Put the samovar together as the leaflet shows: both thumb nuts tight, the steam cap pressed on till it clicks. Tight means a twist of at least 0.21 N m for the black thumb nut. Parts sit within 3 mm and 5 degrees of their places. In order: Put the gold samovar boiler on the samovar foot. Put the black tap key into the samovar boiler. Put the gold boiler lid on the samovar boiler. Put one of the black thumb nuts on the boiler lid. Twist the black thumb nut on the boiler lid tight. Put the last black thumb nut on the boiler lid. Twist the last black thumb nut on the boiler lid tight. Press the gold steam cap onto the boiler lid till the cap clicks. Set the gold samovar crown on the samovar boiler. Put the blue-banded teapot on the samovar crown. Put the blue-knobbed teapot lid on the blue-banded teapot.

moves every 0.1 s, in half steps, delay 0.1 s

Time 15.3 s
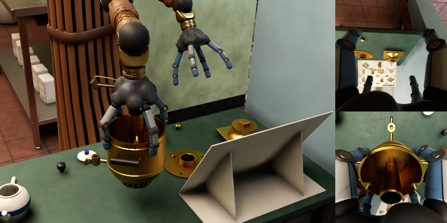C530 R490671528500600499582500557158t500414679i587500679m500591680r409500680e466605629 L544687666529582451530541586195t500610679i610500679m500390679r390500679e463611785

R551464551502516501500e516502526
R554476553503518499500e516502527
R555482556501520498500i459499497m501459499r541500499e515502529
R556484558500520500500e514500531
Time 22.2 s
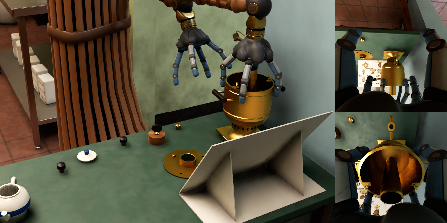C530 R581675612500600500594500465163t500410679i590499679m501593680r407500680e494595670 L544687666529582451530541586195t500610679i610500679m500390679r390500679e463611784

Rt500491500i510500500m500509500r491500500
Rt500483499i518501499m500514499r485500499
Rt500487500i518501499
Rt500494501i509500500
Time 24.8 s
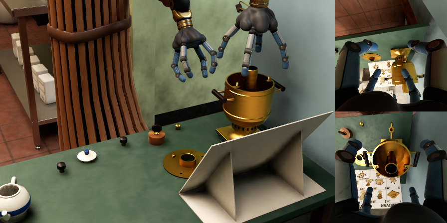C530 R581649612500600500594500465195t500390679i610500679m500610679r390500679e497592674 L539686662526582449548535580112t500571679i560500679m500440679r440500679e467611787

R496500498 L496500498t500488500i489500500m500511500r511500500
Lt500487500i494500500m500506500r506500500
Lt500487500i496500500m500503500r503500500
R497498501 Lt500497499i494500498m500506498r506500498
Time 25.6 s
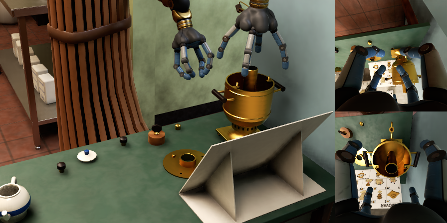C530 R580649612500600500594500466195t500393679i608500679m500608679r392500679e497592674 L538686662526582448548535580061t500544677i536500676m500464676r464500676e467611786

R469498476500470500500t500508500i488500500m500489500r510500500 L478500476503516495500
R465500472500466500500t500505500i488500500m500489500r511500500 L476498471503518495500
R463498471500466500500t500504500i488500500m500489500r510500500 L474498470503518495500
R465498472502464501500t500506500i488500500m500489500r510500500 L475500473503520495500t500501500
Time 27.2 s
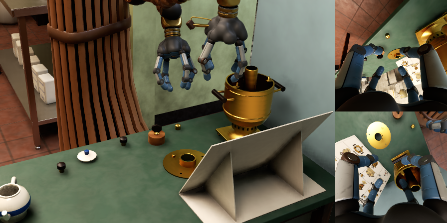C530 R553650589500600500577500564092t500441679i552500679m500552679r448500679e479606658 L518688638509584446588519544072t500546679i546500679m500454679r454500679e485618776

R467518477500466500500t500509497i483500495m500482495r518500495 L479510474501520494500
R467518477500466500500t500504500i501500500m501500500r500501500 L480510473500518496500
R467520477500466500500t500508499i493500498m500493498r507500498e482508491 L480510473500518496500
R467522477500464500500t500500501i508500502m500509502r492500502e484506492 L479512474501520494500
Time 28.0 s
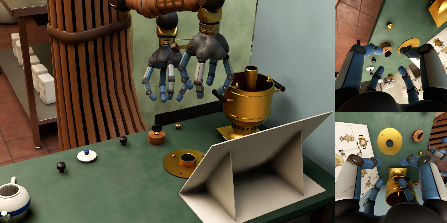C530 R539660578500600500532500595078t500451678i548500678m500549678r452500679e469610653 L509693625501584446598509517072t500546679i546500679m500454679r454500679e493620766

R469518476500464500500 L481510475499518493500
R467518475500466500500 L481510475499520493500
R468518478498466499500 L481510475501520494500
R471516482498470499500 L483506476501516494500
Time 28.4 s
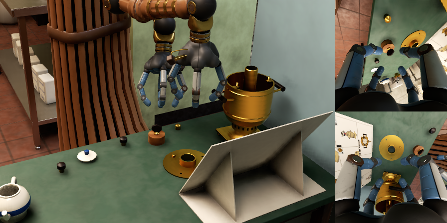C530 R532664573500600501505499600079t500451678i549500679m500549679r451500679e465611650 L505696619498584446600504503072t500546679i546500679m500454679r454500679e496620760

R477512487500476500500 L484506483500512496500
R486508493500484500500 L489504490501508498500
R495502497
hold
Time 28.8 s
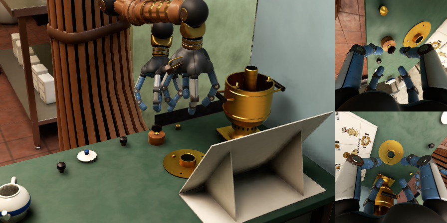C530 R527668569500600501486499599079t500451678i549500679m500549679r451500679e462612649 L502698615496585447600500493072t500546679i546500679m500454679r454500679e498620755

hold
hold
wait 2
R500498504 L501498503
hold
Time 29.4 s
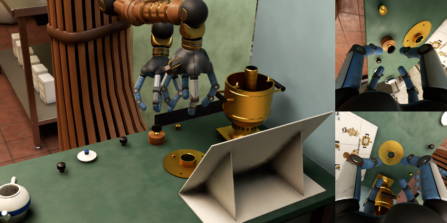C530 R527668569500600500486500599079t500451678i549500679m500549679r451500679e462612649 L502698615496585447600500493072t500546679i546500679m500454679r454500679e498620755

hold
hold
Lt500489500i494500501m500507501r506500501
hold
Li494500501m500508500r506500501
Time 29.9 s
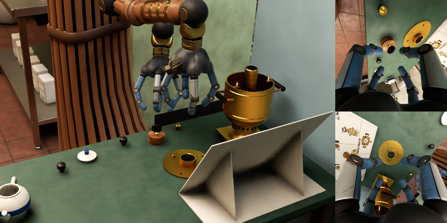C530 R527668569500600500486500599079t500451678i549500679m500549679r451500679e461612649 L502698615496585447600500493068t500543679i545500679m500455679r455500679e498620755

Li494500501m500507499r506500501
Li494500501r506500501
Li494500501r506500501
Li494500500m500501500r506500500
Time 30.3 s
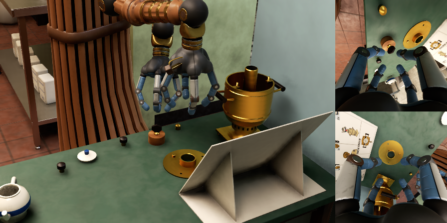C530 R527668569500600500486500599079t500451678i549500679m500549679r451500679e461612649 L502698615496585447600500493051t500535679i537500681m500465679r463500681e498620755

Li492500499r508500499
Li491500499r509500499
Li491500498r509500498
hold
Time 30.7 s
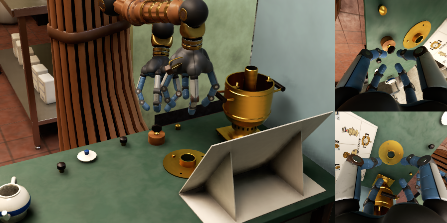C530 R527668569500600500486500599079t500451678i549500679m500549679r451500679e461612649 L502698615496585447600500493050t500535679i528500680m500465679r472500680e498620755

hold
L502508492494500499500
L502516481489498499500
L501518479488498501500
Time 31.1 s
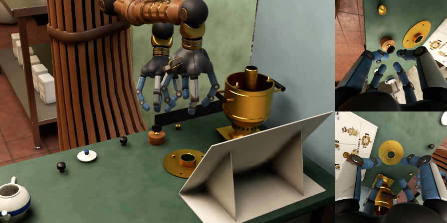C530 R527668569500600500486500599079t500451678i549500679m500549679r451500679e461612649 L502698614496584446600500493050t500535679i523500679m500465679r477500679e498620755

L501518479487498500500
L501518479487496500500
L500516482489496499500
L500508491494498499500
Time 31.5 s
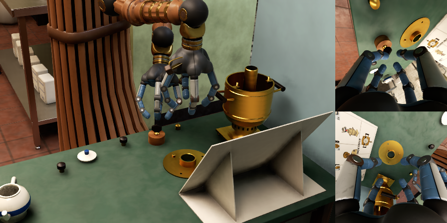C530 R527668569500600500486500599079t500451678i549500679m500549679r451500679e461612649 L503703608497579438600500495050t500535679i523500679m500465679r477500679e499620753

hold
L499498502
hold
L499500502
L500504500
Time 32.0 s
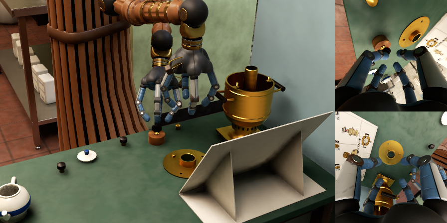C530 R527668569500600500486500599079t500451678i549500679m500549679r451500679e461612649 L503704607497577436600500496050t500535679i523500679m500465679r477500679e500620752

L500510500
L497518501497502501500
L498522504
L500524504500500500500
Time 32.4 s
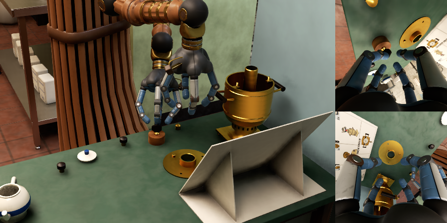C530 R527668569500600500486500599079t500451678i549500679m500549679r451500679e461612649 L502707606497577436600500495050t500535679i523500679m500465679r477500679e500620751

L500524504
L499518502
L499512502
L500506500
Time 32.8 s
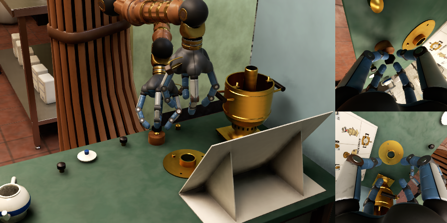C530 R527668569500600500486500599079t500451678i549500679m500549679r451500679e461612649 L503712607497577436600500495050t500535679i523500679m500465679r477500679e501620749

hold
Li501500501
hold
L499498502
L496500503i501500501
L496500505i501500501
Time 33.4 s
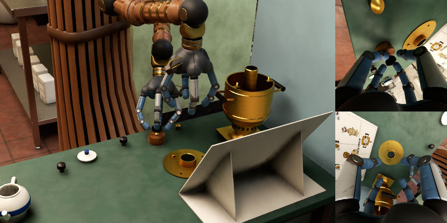C530 R527668569500600500486500599079t500451678i549500679m500549679r451500679e461612649 L503713606497577436600500495050t500535679i522500679m500465679r477500679e501620749

Li502500501
hold
Li500500499
hold
Lt500495501m500504500
hold
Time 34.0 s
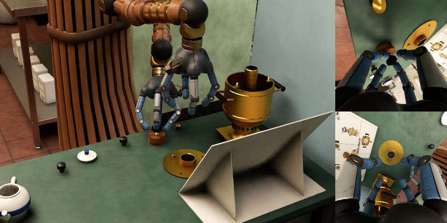C530 R527668569500600500486500599079t500451678i549500679m500549679r451500679e461612649 L502713607497577436600500495049t500535679i522500678m500466679r477500679e501620749

Lt500495501m500504500
Lt500495501m500504500
Lt500494500m500504500
Lt500492499m500504500
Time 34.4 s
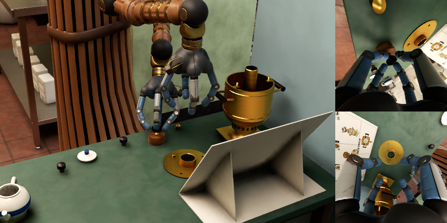C530 R527668569500600500486500599079t500451678i549500679m500549679r451500679e461612649 L502713607497577436600500495037t500527680i522500678m500471679r477500679e501620749

Lm500504500
Lt500491497m500504500
Lt500490496m500504500
Lt500489496m500504500
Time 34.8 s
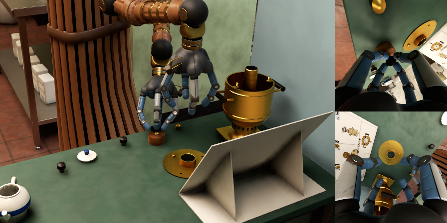C530 R527668569500600500486500599079t500451678i549500679m500549679r451500679e461612649 L502713607497577436600500495032t500522680i522500678m500470681r477500679e501620749

Lt500489496m500504500
Lt500491496m501505500
Lt500493496
hold
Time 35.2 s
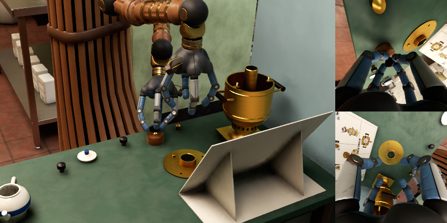C530 R527668569500600500486500599079t500451678i549500679m500549679r451500679e461612649 L502713607497577436600500495031t500516678i522500678m499465684r477500679e501620749

hold
L503498499503500504500
L504498497507500508500
L506496496509500509500
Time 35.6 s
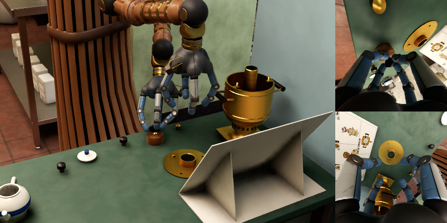C530 R527668569500600500486500599079t500451678i549500679m500549679r451500679e461612649 L502713606495578437600502495031t500516678i522500678m500465685r477500679e501620749

L506496496509500509500
L503494499505500507500
L500490500503500504500
L500488500
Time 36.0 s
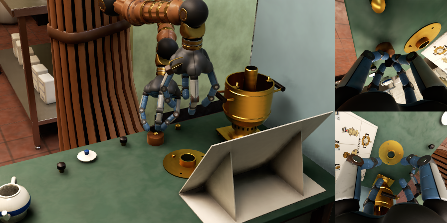C530 R527668569500600500486500599079t500451678i549500679m500549679r451500679e461612649 L503712606491580441600508495031t500516677i522500678m500465685r477500679e503620745

L502486501
L501488503
R501498503 L501490503
L501492503
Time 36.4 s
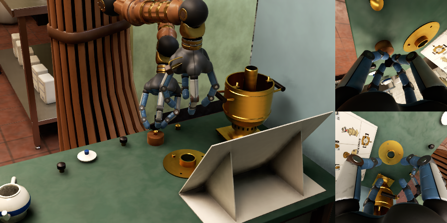C530 R527668569500600500486500599079t500451678i549500679m500549679r451500679e461613649 L503710606491581442600508496031t500516677i522500678m500465685r477500679e503620746

hold
hold
L499486502
L499470502
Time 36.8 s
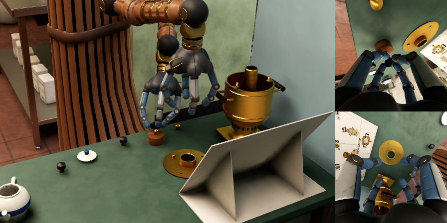C530 R527668569500600500486500599079t500451678i549500679m500549679r451500679e462612649 L503709606491581442600508496031t500516677i522500678m500465685r477500679e503620746

L500454504
L503446508
L512448517500498500500
L522456524500494500500
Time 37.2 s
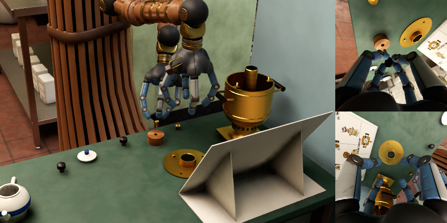C530 R527668569500600500486500599079t500451678i549500679m500549679r451500679e462612649 L504699607491581441600508496031t500515677i522500678m501465685r477500679e501620749

L530464530500492500500
L535468534500492500500
L536468535500492500500
L537466533500492500500
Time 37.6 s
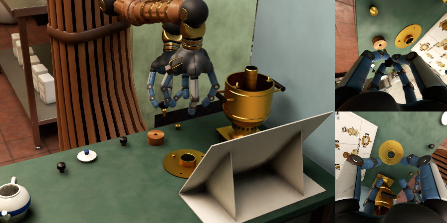C530 R527668569500600500486500599079t500451678i549500679m500549679r451500679e462612649 L511691613494581441600508502031t500515677i522500678m501465685r477500679e498621756

L538468536500492500500
L540468537500490500500
L536468535500490500500
L536468535500492500500
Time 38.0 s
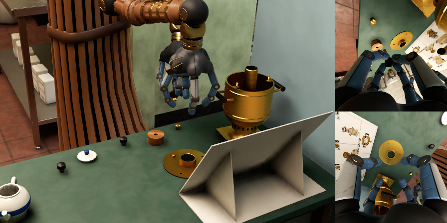C530 R527668569500600500486500599079t500451678i549500679m500549679r451500679e462612649 L520684621498581441599509508031t500515677i522500678m501465685r477500679e495620763

L538472536500492500500
L540476537500492500500
L543484536500492500500
L547490536500490500500
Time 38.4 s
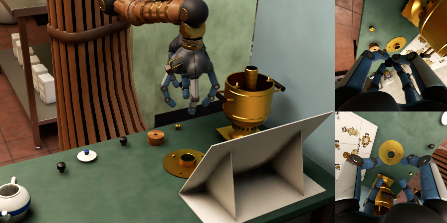C530 R527668569500600500486500599079t500451678i549500679m500549679r451500679e462612649 L529678629501581441599509514031t500515677i522500678m501465685r477500679e492620768

L546494538500492500500
L546494538501492498500
L544494537500492500500
L546496538500492500500e487498505
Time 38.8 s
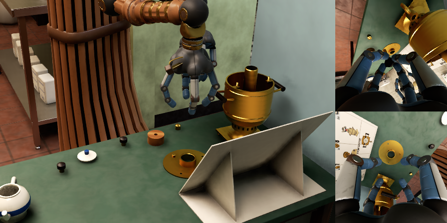C530 R527668569500600500486500599079t500451678i549500679m500549679r451500679e462612649 L540677636505581441597509521031t500515677i522500678m501465685r477500679e490619771

L546496538500492500500
L548494539500490500500
L548496539501490498500
L545498540501492498500
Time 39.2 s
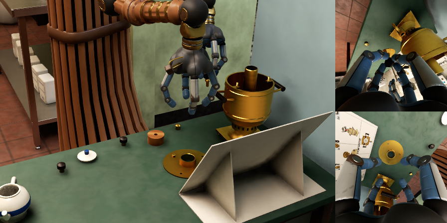C530 R527668569500600500486500599079t500451678i549500679m500549679r451500679e462612649 L551676645509581442596509527031t500515677i522500678m501465685r477500679e487619773

L546496538500492500500
L546496533500492500500
L543498516501494498500
L536502495500496500500
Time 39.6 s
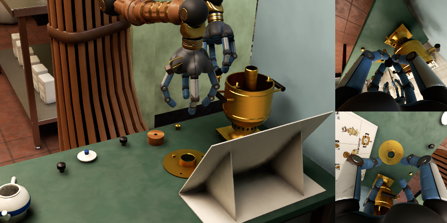C530 R527668569500600500486500599079t500451678i549500679m500549679r451500679e462612649 L561676652512581442594509532031t500515677i522500678m501465685r477500679e486618774

L531508473500496500500
L524512458
L517512459
L513508473
